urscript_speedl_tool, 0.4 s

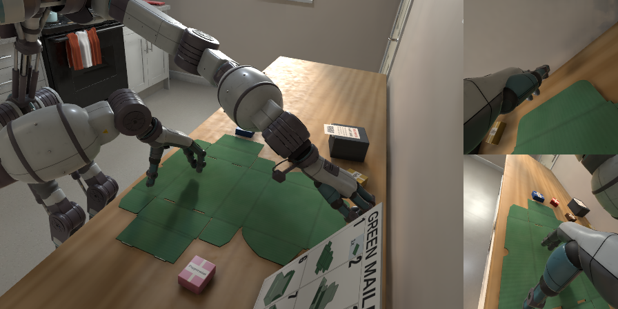R -123 535 759, 2 100 1, 79 -2 61, 119, tips 22 -14 152, 30 130 154, 6 130 154. L 295 543 627, 21 97 11, -93 17 32, 0, tips 83 -118 99, 33 -101 130, 7 -105 138. Base. Camera 1416, 4 52 85, 100 -7 0

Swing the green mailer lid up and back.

speedl(in_tool([0.000, 0.000, 0.000, 0.00, 0.00, 0.00]), a=5) # right
rq_move(0) # right
set_thumb([0.000, 0.000, 0.000]) # right
set_index([0.000, 0.000, 0.000]) # right
set_middle([0.000, 0.000, 0.000]) # right
speedl(in_tool([0.022, -0.007, 0.035, -0.01, -0.01, -0.04]), a=5) # left
rq_move(255) # left
set_thumb([0.000, 0.000, 0.000]) # left
set_index([0.000, 0.000, 0.000]) # left
set_middle([0.000, 0.000, 0.000]) # left
set_base([0.000, 0.000, 0.000])
